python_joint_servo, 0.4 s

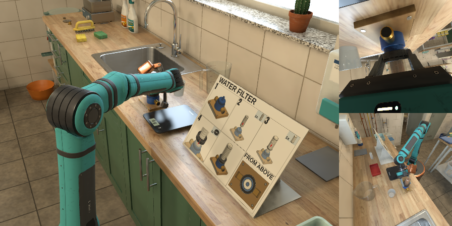R joints -29 2 106 59 53 -87, 609 473 63, 6 82 -57, -100 7 0, 58. Base. Camera -93 -766 771, 47 73 -50, 84 -54 0
arm.servo_j([-0.498, 0.040, 1.846, 1.038, 0.928, -1.521])
arm.gripper.move(0.058)
base.move(0.000, 0.000, 0.000)

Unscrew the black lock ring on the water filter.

arm.servo_j([-0.463, 0.118, 1.752, 1.023, 1.210, -1.700])
arm.gripper.move(0.048)
